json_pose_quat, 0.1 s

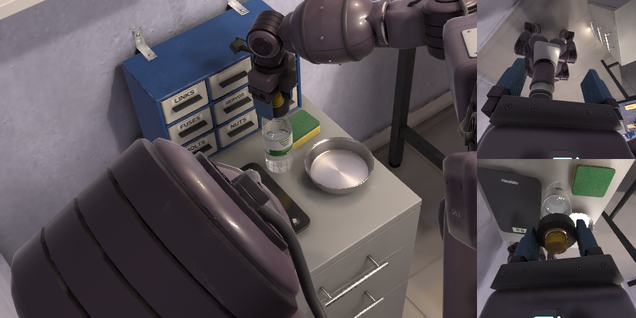R 491 -674 797, 0 1 -100, -42 -91 -1, 61. L 388 -29 1053, 0 0 -100, 0 -100 0, 94. Camera 265 300 1759, 21 -63 -75, -97 -20 -10
{"right": {"position": [0.491, -0.674, 0.797], "rotation": [0.003, -0.976, 0.216, 0.001], "gripper": 0.061}, "left": {"position": [0.388, -0.029, 1.053], "rotation": [0.000, 1.000, 0.000, 0.000], "gripper": 0.094}}

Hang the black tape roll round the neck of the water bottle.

{"right": {"position": [0.492, -0.675, 0.793], "rotation": [0.003, -0.976, 0.216, 0.000], "gripper": 0.050}}
